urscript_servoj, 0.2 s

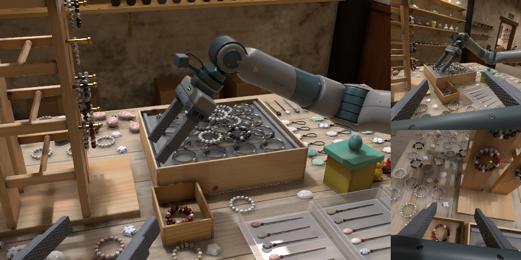R joints 63 40 -45 95 -108 78 -3, 750 -200 202, 43 45 -78, 71 -70 0, 87. L joints 31 42 -13 112 -64 61 -30, 579 153 302, 20 -98 -7, -95 -21 25, 128. Torso joints 605. Camera 264 446 666, 45 -76 -46, -86 -51 0
servoj([1.1042, 0.6998, -0.7937, 1.6586, -1.8810, 1.3635, -0.0552]) # right
rq_move(82) # right
servoj([0.5445, 0.7341, -0.2228, 1.9503, -1.1205, 1.0583, -0.5273]) # left
rq_move(0) # left
set_torso([0.605])

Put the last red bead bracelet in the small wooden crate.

servoj([1.0570, 0.6749, -0.7192, 1.5746, -1.8655, 1.1736, -0.1716]) # right
rq_move(72) # right
